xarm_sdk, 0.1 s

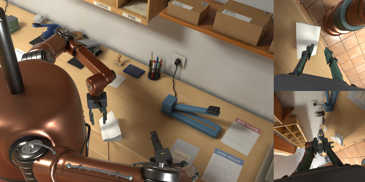R 480 -19 265, 1 97 -23, 10 -23 -97, 17. L 266 269 82, 1 0 -100, -100 5 -1, 46. Camera 196 -804 1348, 17 69 -70, 98 -20 5
right.set_servo_cartesian([480.5, -19.4, 264.5, -103.1, -5.9, 0.6])
right.set_gripper_position(102)
left.set_servo_cartesian([265.7, 269.4, 82.4, -179.5, 0.0, -92.6])
left.set_gripper_position(281)

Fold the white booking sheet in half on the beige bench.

right.set_servo_cartesian([480.4, -19.2, 264.7, -103.1, -5.9, 0.6])
left.set_servo_cartesian([272.3, 269.0, 48.0, -177.6, 0.3, -90.2])
